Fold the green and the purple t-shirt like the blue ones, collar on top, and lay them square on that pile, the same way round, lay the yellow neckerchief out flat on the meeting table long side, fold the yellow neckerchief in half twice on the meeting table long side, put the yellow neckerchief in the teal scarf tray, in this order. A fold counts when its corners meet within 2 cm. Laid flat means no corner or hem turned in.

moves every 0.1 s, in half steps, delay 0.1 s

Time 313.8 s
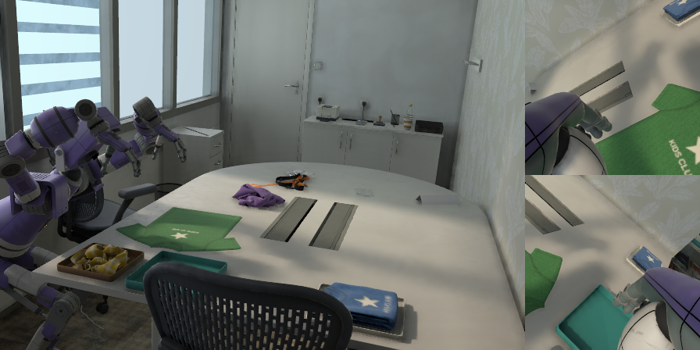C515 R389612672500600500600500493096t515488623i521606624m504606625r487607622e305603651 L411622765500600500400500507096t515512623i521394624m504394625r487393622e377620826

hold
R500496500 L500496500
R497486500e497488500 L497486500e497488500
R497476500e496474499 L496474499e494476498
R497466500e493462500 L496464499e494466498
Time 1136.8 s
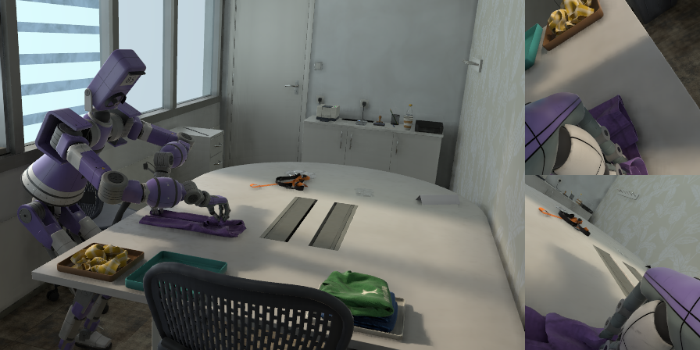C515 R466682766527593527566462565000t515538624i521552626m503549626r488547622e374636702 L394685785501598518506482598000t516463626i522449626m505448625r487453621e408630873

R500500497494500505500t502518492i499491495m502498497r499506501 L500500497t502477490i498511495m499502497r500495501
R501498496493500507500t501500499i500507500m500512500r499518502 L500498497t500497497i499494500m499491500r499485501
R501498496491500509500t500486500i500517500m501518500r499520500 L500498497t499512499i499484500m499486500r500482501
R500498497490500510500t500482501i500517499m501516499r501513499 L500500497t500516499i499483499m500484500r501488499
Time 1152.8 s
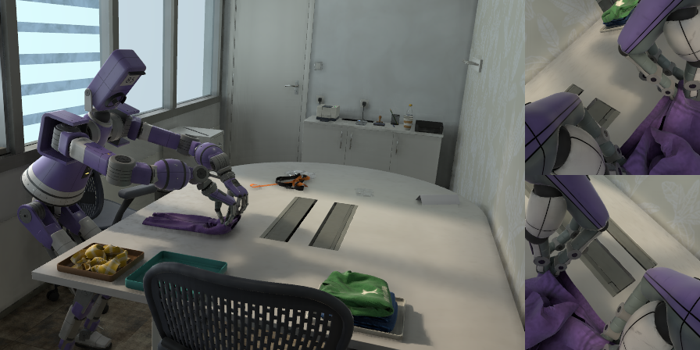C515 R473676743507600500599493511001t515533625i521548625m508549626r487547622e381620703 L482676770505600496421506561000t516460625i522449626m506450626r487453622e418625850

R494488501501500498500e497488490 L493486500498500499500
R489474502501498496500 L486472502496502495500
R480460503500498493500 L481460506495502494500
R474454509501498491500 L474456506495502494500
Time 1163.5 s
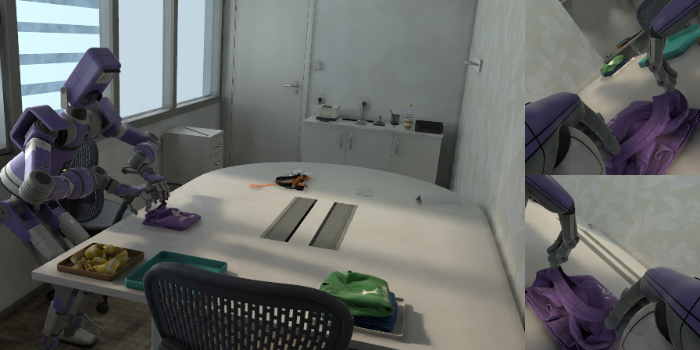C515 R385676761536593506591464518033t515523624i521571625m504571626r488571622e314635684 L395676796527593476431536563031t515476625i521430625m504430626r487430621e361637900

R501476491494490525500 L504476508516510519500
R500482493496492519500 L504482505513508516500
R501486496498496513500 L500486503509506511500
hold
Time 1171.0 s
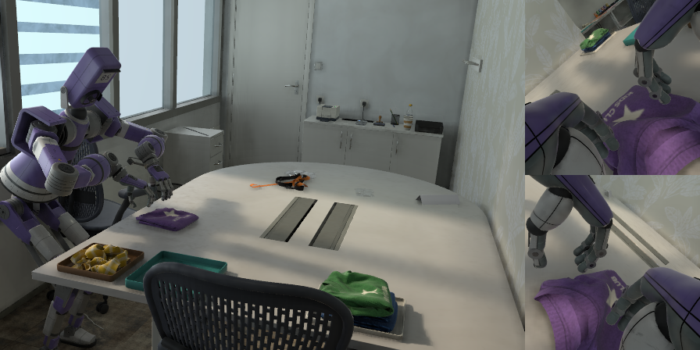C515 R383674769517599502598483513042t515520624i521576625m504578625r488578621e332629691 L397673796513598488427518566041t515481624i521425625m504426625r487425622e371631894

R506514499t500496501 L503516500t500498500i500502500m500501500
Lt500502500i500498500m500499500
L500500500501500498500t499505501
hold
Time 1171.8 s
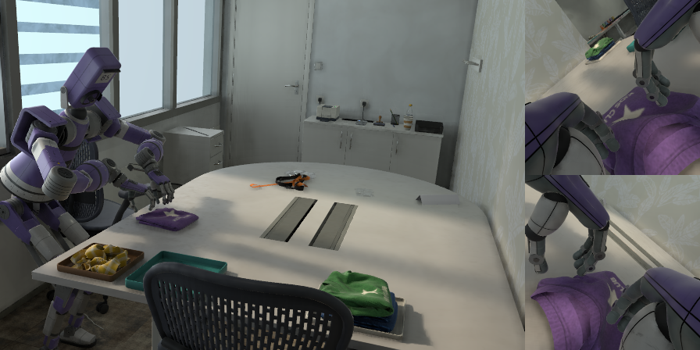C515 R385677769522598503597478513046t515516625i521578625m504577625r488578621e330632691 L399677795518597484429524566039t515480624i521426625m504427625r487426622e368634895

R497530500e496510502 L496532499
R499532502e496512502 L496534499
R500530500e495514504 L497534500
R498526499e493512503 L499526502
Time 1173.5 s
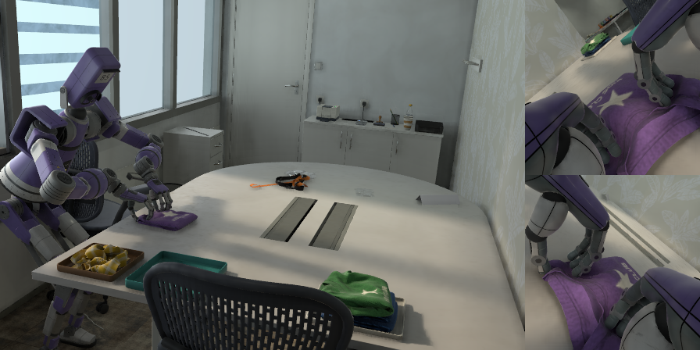C515 R384688769521598503597478513032t515523624i521570625m504570625r488569621e329636692 L397688795518597484429524566026t514475624i521434626m504433625r487435622e366638894

Rt500503500i500495500m500496500r500495500 Lt501496500i500506500m500505500r500506500
R504512498i500495500m500496500r500495500 Lt501496500i500507500m500506500r500506500
R504512498t500503500i500494500m500495500r500495500 Lt501497500i500508499m500505500r500506500
Rt500503500i500494499m500495500r500495500 Lt500496500i500509499m500505500r500506500
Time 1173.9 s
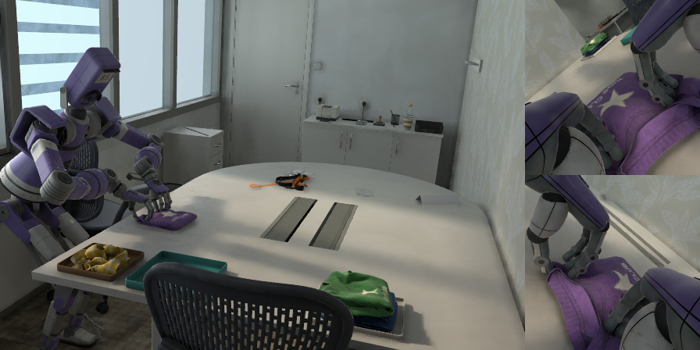C515 R385688769522598503597478513025t515525624i521565626m504566625r488563622e329636692 L398688795518597484429524566017t515472624i521438627m504439626r487442622e366638894

Ri500493499m500495500r500495500 Li500504499m500506500r500506500
Rt500503501i500494500m500495500r500495500 Lt500495500m500505500r500506500
Rt500504500i500495500m500495500r500495500 Lt500495500m500506499r500506500
Rt500505500i500493500m500495500r500495500 Lt500495500m500506500
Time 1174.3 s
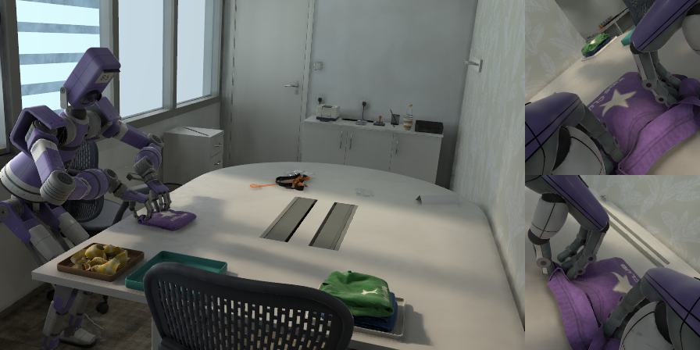C515 R385688769522597503597478513019t515527624i521561626m504562625r488558622e329637692 L398688795518597484429524566012t515469624i521440627m504445626r487449622e366638894

Rt500506500i500492499m500494500r500494500 Lt501494500m500506500
Rt500506500i500491499m500499500r500494499 Lt501496500m500506499
Rt500507499i500496498m500500499r500493499 Lt502486496i499512497m500505497
Rt500508498i499493498m500496499r500496499 Lt503474490i499519494m501509495
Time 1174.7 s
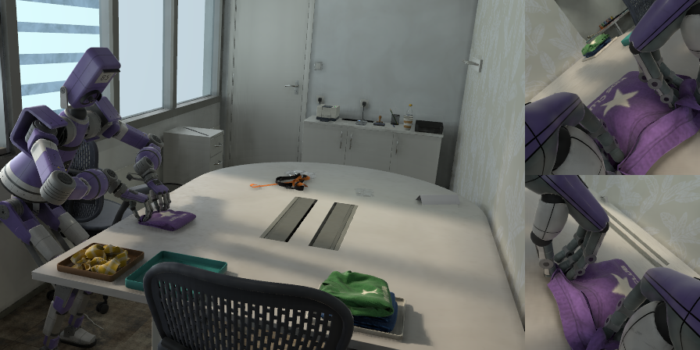C515 R385687769523597503596477513014t515529625i521556627m504559626r487553622e329637692 L398688795518597483429525566008t514467625i521440626m504449627r487453622e366639894

R500512497t501520494i499487495m501492498 Lt504467485i498522491m501511494
R500504497500502500500t502530488i498480492m501489496 L500504503
R498496496500502497500t503532486i498480491m501489496 L500496503500500500500
R501486496501500496500i498480491m500490496 L502486504497500498500i491515493m502511494e501488506
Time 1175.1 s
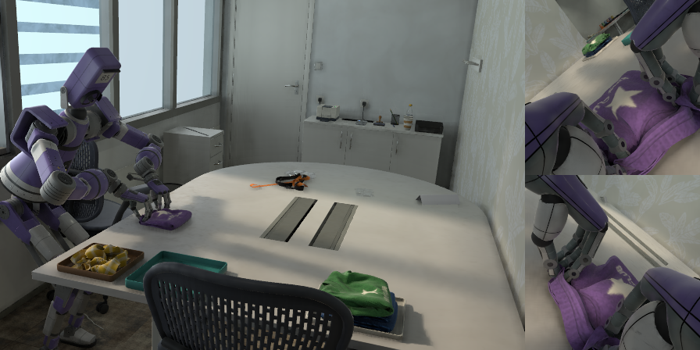C515 R385687769524597503596476512005t516535624i520553626m504556625r487550622e329637692 L398688795518597483429525566000t517461623i529448625m503451626r487453622e366638894

R503476495502500494500r500497500 L503476502497500498500
R503472495501500491500t503530487i497480491m500491496 L504470501496500495500t503473487i493517492
R505472496501500488500i497479491m501490496 L504470501493498493500i496520491
R505472496501500488500t503531486 L507472500493498493500
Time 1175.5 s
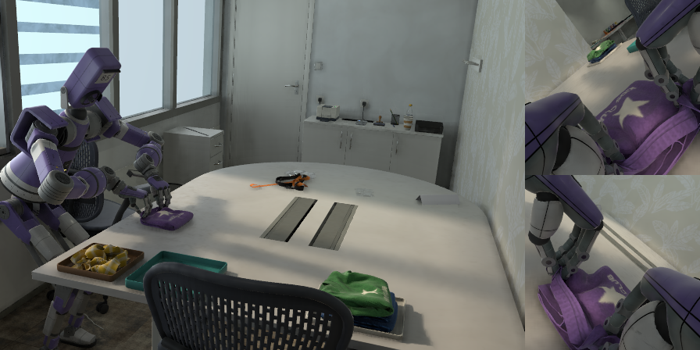C515 R386682768529596504595471512003t516536624i522553626m503555625r487549623e327636691 L399682795521596480430529565000t514459623i519444626m502451626r487453622e366636896

R506472495503500490500i497478490m501490495e496488492 L508472499494498491500
R506478495501500491500t503532486i498478490m501490495 L507476497493498493500t503473487
R504484498500500493500 L504484498495498494500
R503492500 L503492500
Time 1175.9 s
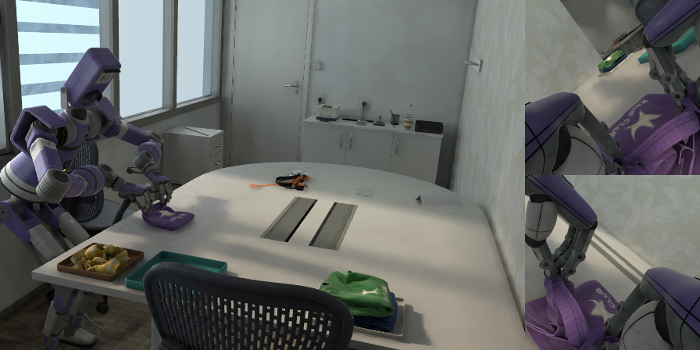C515 R388677767536593505592464512002t516536624i522552626m505554626r487548622e326634689 L400677794527593476431536562000t516458623i522444626m502451626r487453622e365635897

Rm500489495 Lm503511494
hold
hold
Ri496477489m500488494 L500500500i497522490
hold
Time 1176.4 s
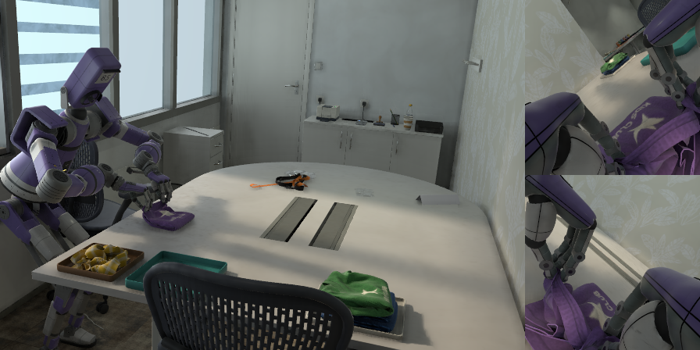C515 R388676767537593505592463512002t516536625i522552626m504554626r487548622e326634689 L401676794528593475431537562000t516458623i522444626m502451626r487453622e365635897

Rt503533485
hold
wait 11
R500502500 L498504499
R497506500499500502500 L496510499
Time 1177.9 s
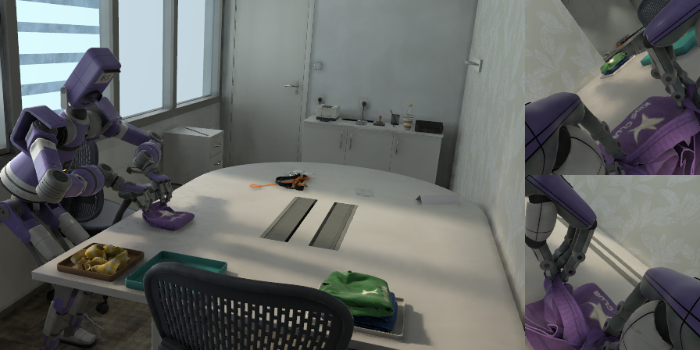C515 R388676767537593505592463512002t516536625i522552626m502554626r487548622e326634689 L401676794528593475431537562000t516458623i523444626m502452626r487453622e365635897

R497512500500500503500 L491514499498498499500
R497514500500500503500 L488518499497496498500
R494514501 L490520497
R493514503500500503500 L491520499500498497500
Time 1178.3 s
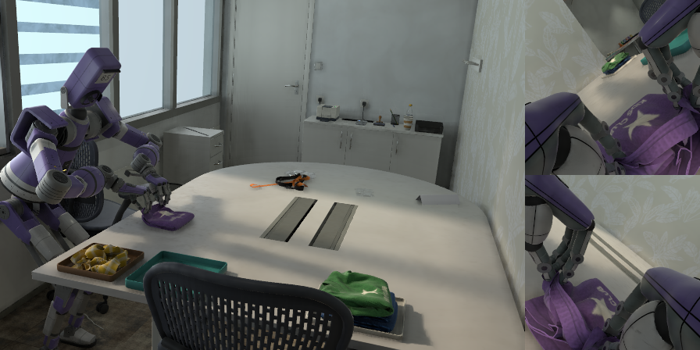C515 R388678767536593504593464512002t516536625i522552626m502554626r487548622e326635689 L399679794529592475430539560000t516458623i523444626m502452626r487453622e363638897

R496512502 L493516500500498497500
R499508502499500502500 L494514501498498499500
hold
R500502500
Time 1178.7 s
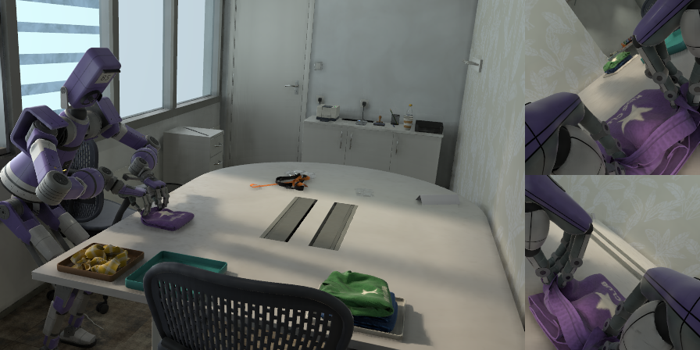C515 R387681768534594504593466512002t516536625i522552626m502554626r487548622e326636690 L397683794531592474430540559000t516458623i523444626m502452626r487453622e362641897

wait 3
L498500499
L497500500t502482492i497515494m502504497r500495500
L494500501t500502499i498498498m501490500r499482502
L494500501t499520501i498483499m500481500r499472502
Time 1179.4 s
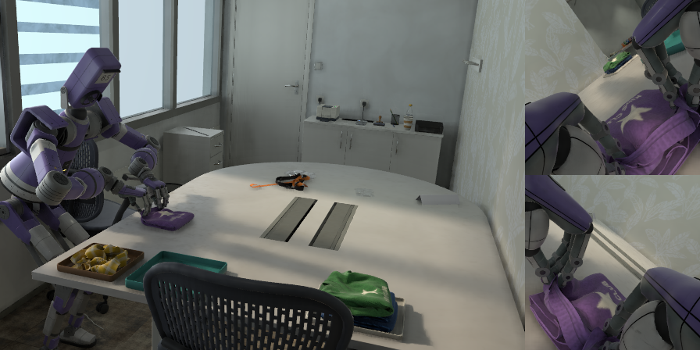C515 R387681768534594504593466512002t516536625i522552626m502554626r487548622e326636690 L397683794531592474430540559000t516458623i523444627m503450626r487450622e361641897

L494500501t499524502i498482499m501477500r500482500
L494498501t499520502i499485500m501483500r501492498
Lt499508501i500494500r501496498
L497498500t500502500i500499500
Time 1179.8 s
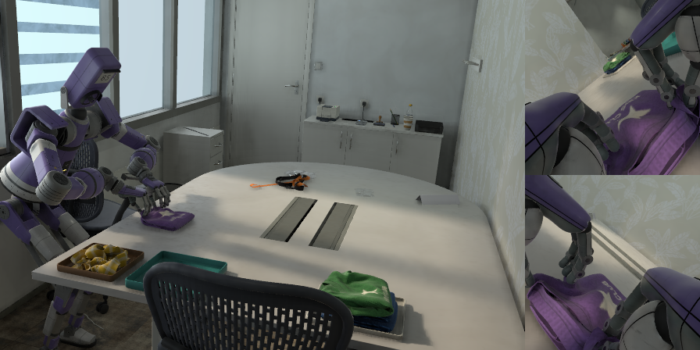C515 R387681768534594504593466512002t516536625i522552626m502554626r487548622e326636690 L396682794531592474430540559040t515481625i521425625m504426626r487428622e361641897

hold
hold
hold
L492498501502498501500
L485494504504496505500e506494499
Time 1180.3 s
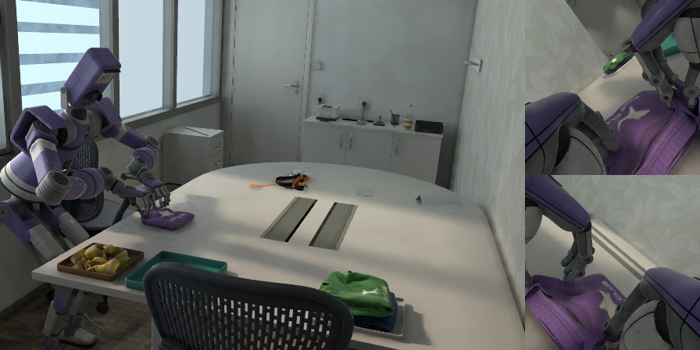C515 R387681768534594504593466512002t516536625i522552626m502554626r487548622e326636690 L395682794531592474430540559041t515481624i521425625m504425626r488425622e361641897

L482488504505496506500e511492495
L483482503507494507500
L490478500507494510500
L495474497507494510500
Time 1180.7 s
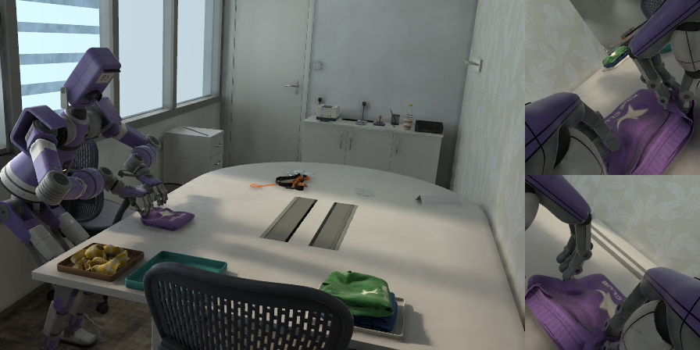C515 R387681768534594504593466512002t516536625i522552626m502554626r487548622e326636690 L392680795528593478427536558041t515481624i521425625m504425626r488425622e362640896

L501478496507496507500
L503482495504498505500
L503490495502498504500
L501496498
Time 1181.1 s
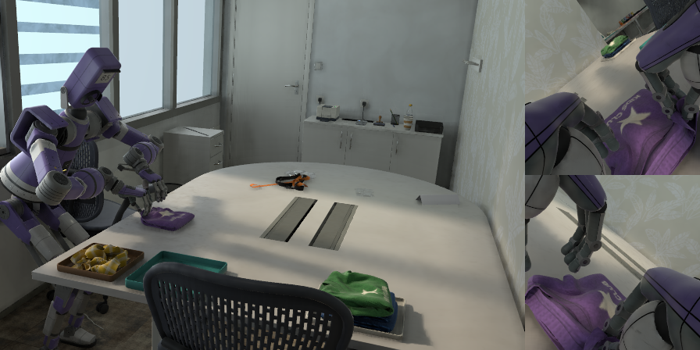C515 R387681768534594504593466512002t516536625i522552626m502554626r487548622e326636690 L391675795523596483423528557041t515481624i521425625m504425626r488425622e367640893

hold
hold
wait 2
L501506496t500503500i500497500m500497500r500497500
L499512492502498501500
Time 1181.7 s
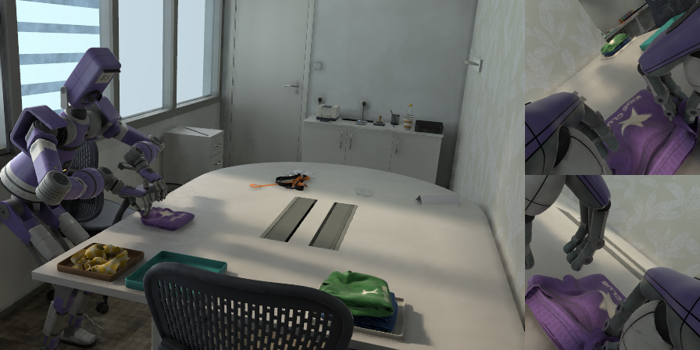C515 R387681768534594504593466512002t516536625i522552626m502554626r487548622e326636690 L391674794522596484422527556041t515481624i521425625m504425626r488425622e367640892

L499520487504496505500
L501526488504496505500
L500528493504496505500
L500530497
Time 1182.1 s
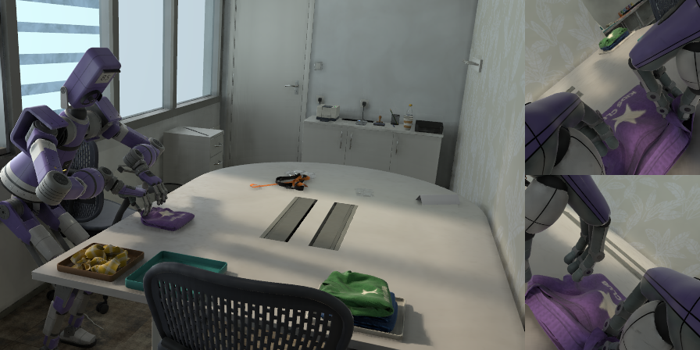C515 R387681768534594504593466512002t516536625i522552626m502554626r487548622e326636690 L391679792520597487420524555047t515484624i521422625m504422626r488422622e368643888

L500530500
L502528501e496504502
L500524500
L500518500
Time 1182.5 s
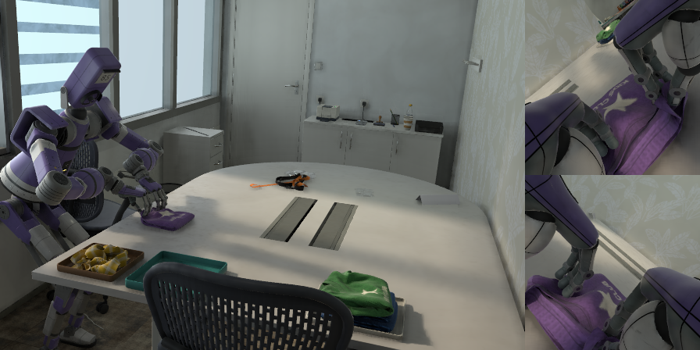C515 R387681768534594504593466512002t516536625i522552626m502554626r487548622e326636690 L391684792518598488419522555047t515484624i521422625m504422626r488422622e367645888

L497512500
hold
Lt500501500
hold
Lt500502500
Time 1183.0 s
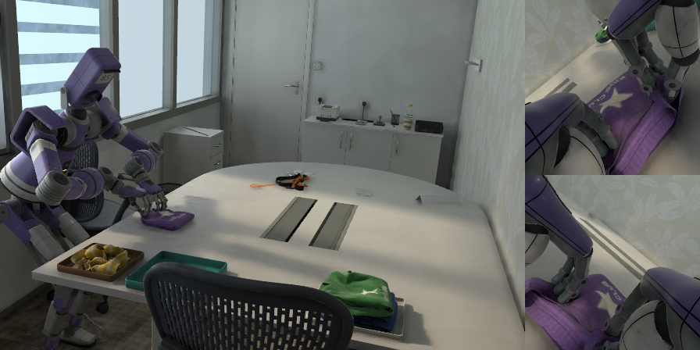C515 R387681768534594504593466512002t516536625i522552626m502554626r487548622e326636690 L391687792519597488419522555047t515484624i521422625m504422626r488422622e366646888

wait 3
Lt501503501
hold
Lt500498500i500503500m500504500r500503500
L503506500t500495500i500505500m500505500r500505500
L506506499i500505500m500505500r500505500
L508506499t500496500i500505500m500505500r500505500
L510506497t500496500i500505500m500506500r500505500
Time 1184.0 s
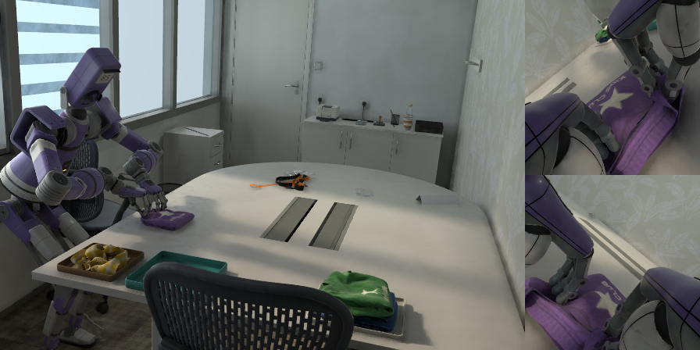C515 R387681768534594504593466512002t516536625i522552626m502554626r487548622e326636690 L392687792518598488419522555038t515480624i521427625m504427626r488427622e367646888

L508508496t500496500i500505500m500506500r500505500
L507508497t500496500i500505500m500506500r500505500
Lt500496500i500505500m500506500r500505500
Lt500496500i500506500m500506500r500505500
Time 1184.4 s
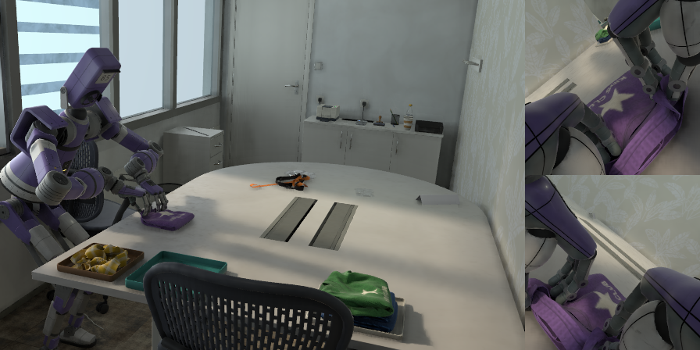C515 R387681768534594504593466512002t516536625i522552626m502554626r487548622e326636690 L393688791519597488419522555027t515476624i521433626m504434626r488433622e367646887

L502508501t500496500i500506500m500506500r500505500
Lt500496500i500506499m500506499r500505500
Lt500496500i500507499m500506499r500505500
Lt500495500i500507500m500506500r500505500
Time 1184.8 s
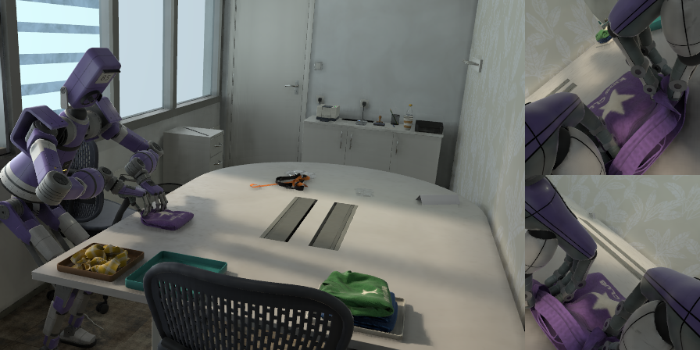C515 R387681768534594504593466512002t516536625i522552626m502554626r487548622e326636690 L393688791519597487419523555019t515472624i521437626m504440626r488439622e367646887

Lt500495500i500506500m500505500r500505500
Lt500494500i500502499m500505500r500506500
Lt500493499m500506499r500506500
Lt500492499m500507499r500506500
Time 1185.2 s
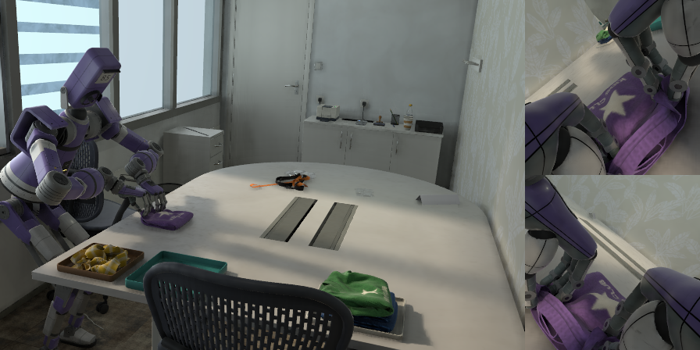C515 R387681768534594504593466512002t516536625i522552626m502554626r487548622e326636690 L393688791519597487419523554012t516469625i521439626m504445626r487447622e367646887

Lt499492499m500502499r500506500
Lt500490497i499506498m501504497r500501499
Lt501478492i499513496m501509496r500500499
L500500503t503469486i499519493m501512494
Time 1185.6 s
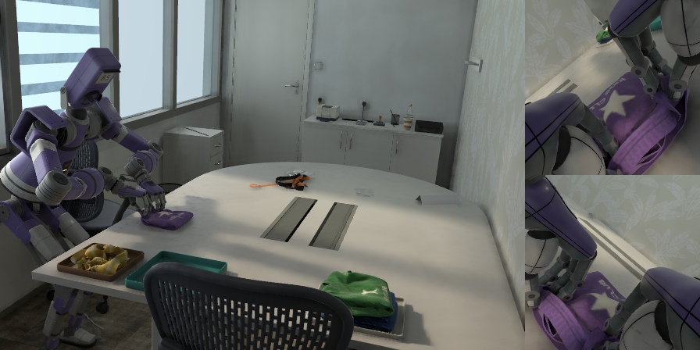C515 R387681768534594504593466512002t516536625i522552626m502554626r487548622e326636690 L393688791519597487419523555007t516465625i521440626m504446626r487451622e367646887

L503494502498500499500t503470486i499519493m501513494
R503498500 L504484501498500496500i499517493
R503496500 L504476501496500495500t503471486r500501500
R504492498 L507470500496500492500
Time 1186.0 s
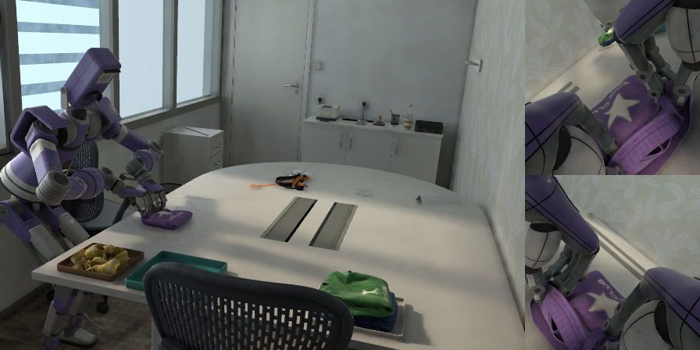C515 R387681768534594504593466512002t516536625i522552626m502554626r487548622e326636690 L394685791521597486420525554002t516462624i521443625m503447626r487451621e367646887

R504488498501500498500 L510468500494498491500t503471486i499517493m502513494
R505484496501500496500 L510470500494500491500
R507480497e503486495 L509472501494500491500
R510480497500500497500e507484497 L509476501494500491500t503470486r500501500
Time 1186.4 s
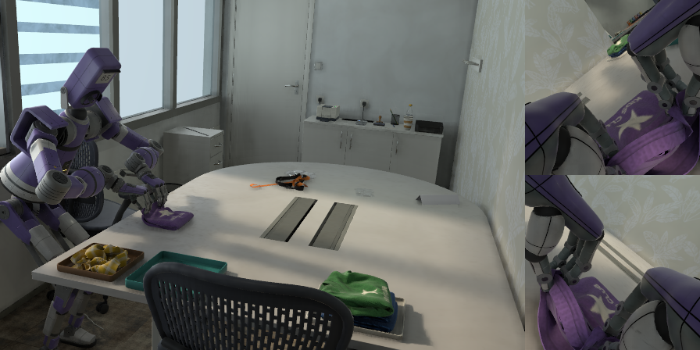C515 R388678767536593504593464512002t516536625i522552626m502554626r487548622e326635689 L396678791527595482422533553002t516462624i520443625m503447627r487451622e367644889

R507484497500500497500e502490497 L507482500495500494500
R504490498 L503490500
L500496500i500518492r500501500
hold
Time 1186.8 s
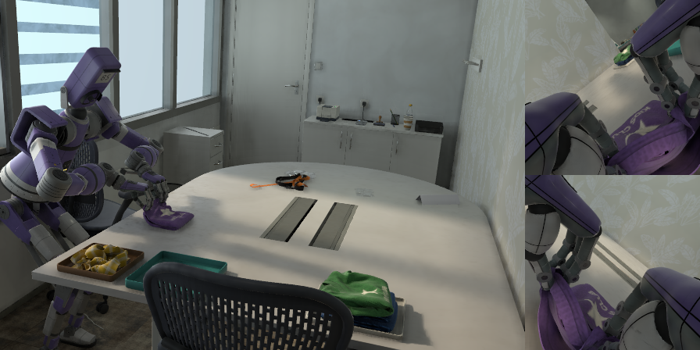C515 R389675767537593504592463512002t516536625i522552626m502554626r487548622e327633689 L397675791531593479423537552002t516462624i519443625m503447627r487451622e366643890

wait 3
R504492498501500498500 L506490499500500497500
R508482496501500496500 L511480498498500496500
R515472493500498493500 L514472498496498495500e511488498
R520468492500498493500 L520468497495498494500
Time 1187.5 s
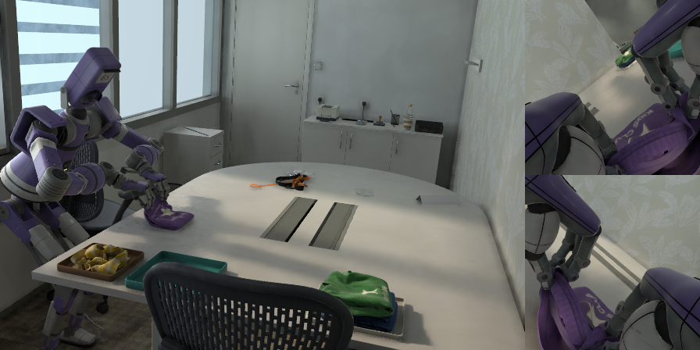C515 R390673767538592505591461512002t516536625i522552626m502554626r487548622e326632689 L399673791532592479424539552001t516462624i518443625m503447627r487452622e367643890

R523466492503498492500 L522466496496498492500
R526466491501498491500 L524466497496498492500
R524468490501500491500 L522468496495498494500
R525470493501500491500e505480493 L525470496496498495500
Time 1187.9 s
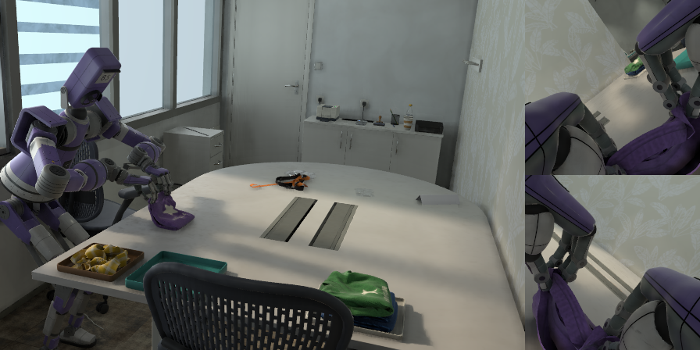C515 R395666765543590506589456513002t516536625i522552626m502554626r487548622e326629687 L403667790537590477425544549001t516462624i518443625m503447627r487452622e369640889

R525470493500498493500e506478495 L526470494496498495500
R526472491501498496500 L526472494496498495500
R530472489502500494500 L529472494497498493500
R530474489500500493500 L529472494497498493500
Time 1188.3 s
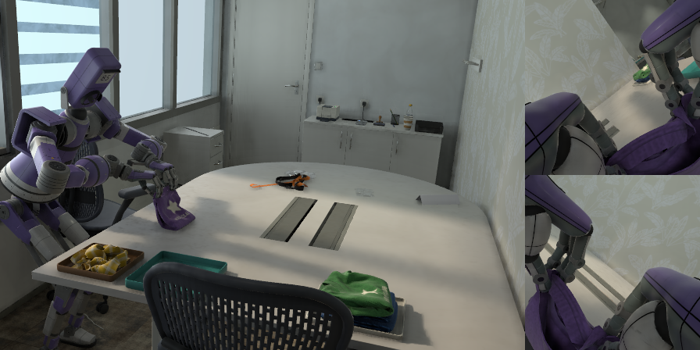C515 R401659763548587507586451513002t516536625i522552626m502554626r487548622e327625686 L409659788541587474426548547001t516462624i518443625m503447627r487452622e372639888

R531474490500498493500 L530474492496498495500
R531476490502498494500 L531476490496498495500e513488489
R526480491501500496500 L527480492498498496500
R517486493501500496500 L521484495498498496500
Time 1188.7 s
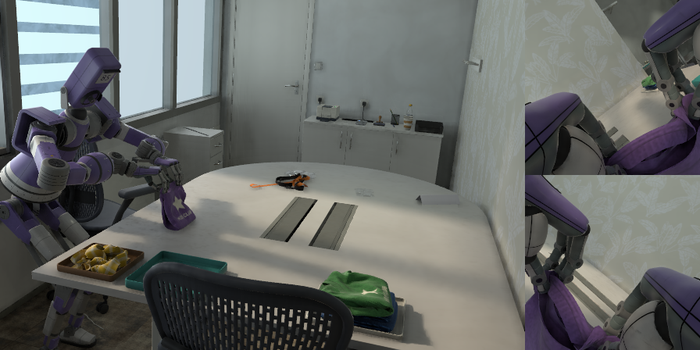C515 R407654761552585508584447514002t516536625i522552626m502554626r487548622e328622686 L415654786545585473427552545001t516461624i518443625m503447627r487452622e374637886

R510494497 L511492498
R504498498
hold
hold
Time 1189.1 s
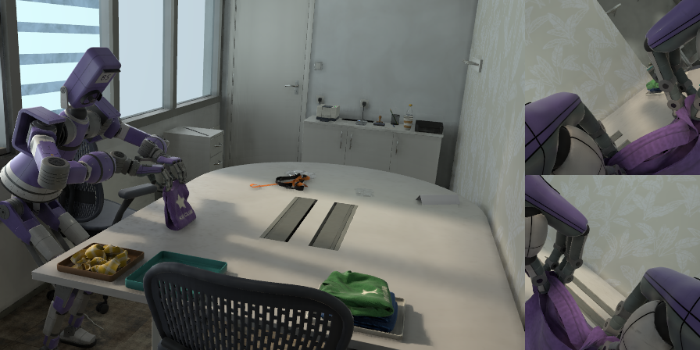C515 R411651760554584509583446514002t516536625i522552626m502554626r487548622e328622686 L419651785547584473428554543001t516461624i518443625m503447627r487452622e375636885

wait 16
R507490497 L507490497498498499500
R515482493501500496500 L513480495498498496500
R523474492500498493500 L521472495496498495500
R527468492500498493500 L526468494496496495500
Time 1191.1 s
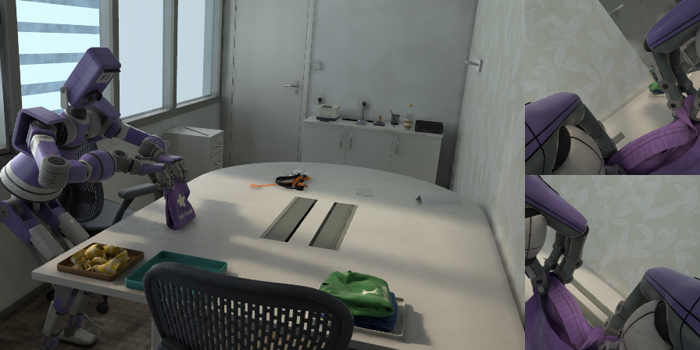C515 R412649760555583509582444513002t516536625i522552626m502554626r487548622e328621686 L420649785548583472428556542001t516461624i518443625m503447627r487452622e376636884

R529466494501498491500e507482500 L528466495496496492500
R528468495503498492500 L528468498496496492500
R530468496503500492500 L529470501496496492500
R531466498501502491500 L532468500496498492500
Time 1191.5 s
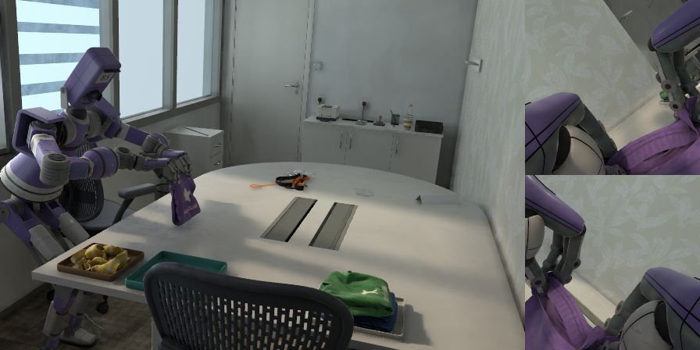C515 R419642758559580511579440514002t516536625i522552626m502554626r487548622e330618686 L426642784553580471430560539001t516461624i518443625m503447627r487452622e378635882

R529470504500504493500 L534470504496500495500
R529472508500506493500 L534470507496502495500e506478509
R528470512500508493500 L535472513496502495500
R526470518502508494500 L534472514496502495500m502514493
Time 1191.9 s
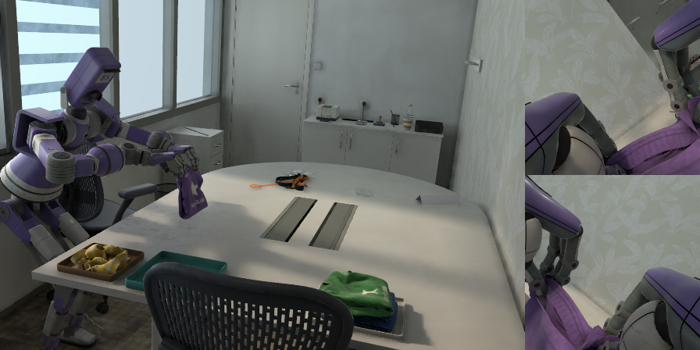C515 R426635759564576510576436512002t516536625i522552626m502554626r487548622e334617688 L434635784556577469433564537001t516461624i518443625m503447627r487452622e380632882

R527474521501508496500 L536472518496504495500
R527478521499508494500e535492527 L537476521499504494500
R528480522500508493500 L537478521498504496500
R528482522500508493500 L538482522496504495500
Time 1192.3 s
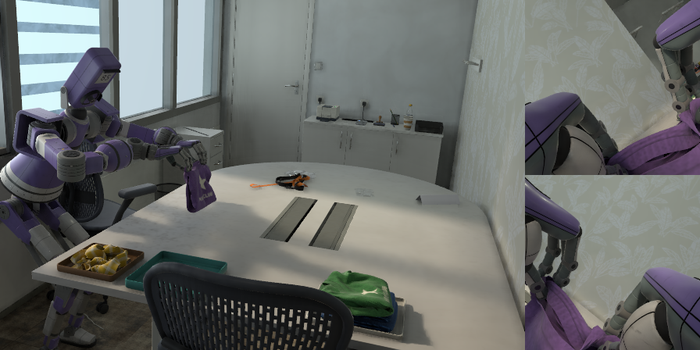C515 R432629763567574506574433507002t516536625i522552626m502554626r487548622e342616694 L442629788559574467436567537001t517462624i519444625m508446627r487452622e379628885

R528486522499510494500 L541484522496504495500
R528488522501512496500 L540488523496504495500
R530488524502512494500 L538488522496506495500
R530490526499512494500 L539490521496506495500
